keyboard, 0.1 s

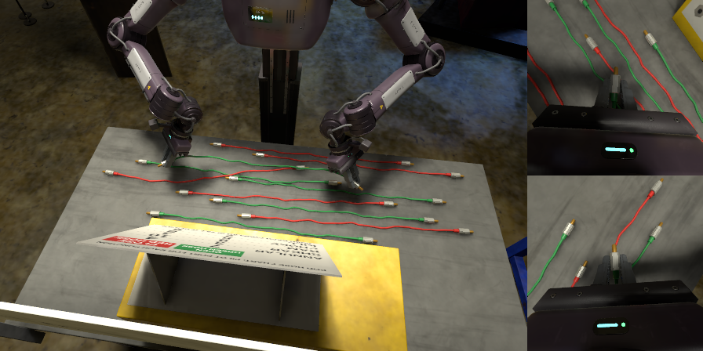R -331 869 623, -49 83 -27, -48 0 87, 16. L 269 869 537, 39 82 -41, -71 0 -70, 16. Base. Camera 956, -1 84 54, 100 1 0

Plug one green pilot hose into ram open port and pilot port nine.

R> d20 r7 s6 q4 x16 L> a4 r2 s3 e3 x16
